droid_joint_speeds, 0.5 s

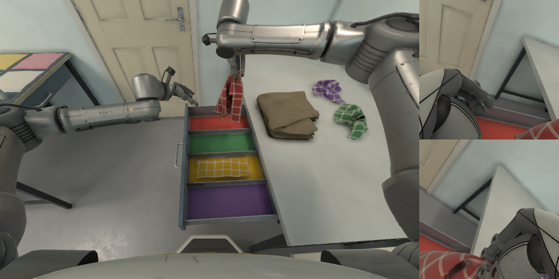R joints 91 41 -79 95 64 -90 78, 732 -106 1038, -12 -19 -97, 98 -18 -9, 0, tips 17 44 134, 25 57 136, 6 54 137, -12 51 131. L joints 60 55 -71 113 32 -46 132, 701 73 948, 14 -76 -63, -92 -34 20, 70, tips 12 -8 134, 25 -94 136, 6 -94 136, -11 -94 131. Torso joints 684. Base. Head 0 52. Camera 132 1 1376, 62 0 -79, 0 -100 0

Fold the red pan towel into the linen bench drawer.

[0.00, 0.00, 0.00, 0.00, 0.00, 0.00, 0.00, 1.00, 0.000, 0.000, 0.000, 0.000, 0.000, 0.000, 0.000, 0.000, 0.000, 0.000, 0.000, 0.000, 0.00, 0.00, 0.00, 0.00, 0.00, 0.00, 0.00, 0.33, 0.000, 0.000, 0.000, 0.000, 0.000, 0.000, 0.000, 0.000, 0.000, 0.000, 0.000, 0.000, 0.000, 0.000, 0.000, 0.000, 0.00, 0.00]
